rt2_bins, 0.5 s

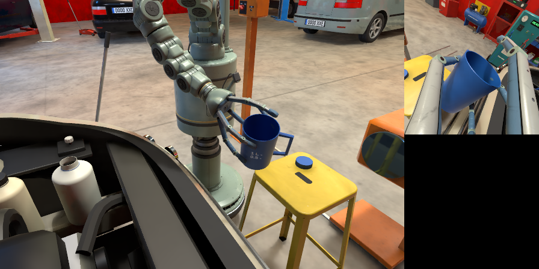R 554 -114 896, 85 34 -40, 12 -87 -47, 116, tips 0 -47 198, 95 -31 192, 34 47 199, -52 72 194, -80 -26 194. Camera 1031 -540 1271, -77 39 -51, 46 89 -2

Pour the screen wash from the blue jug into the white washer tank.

0 85 43 139 144 156 102 113 128 128 128 128 128 128 128 128 128 128 128 128 128 128 128
